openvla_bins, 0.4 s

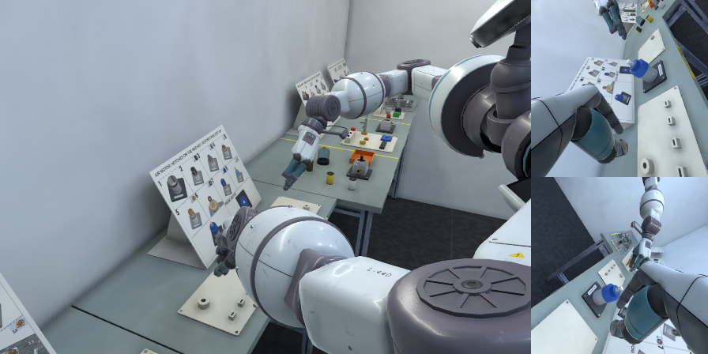R 70 15 1163, -44 81 38, -23 30 -92, 12, tips 21 35 153, 23 81 155, 9 54 93. L -103 198 890, -47 72 51, 2 59 -81, 4, tips 22 -40 153, 24 -76 155, 8 -54 93. Camera 684, 2 -90 -44

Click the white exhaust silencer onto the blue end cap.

done
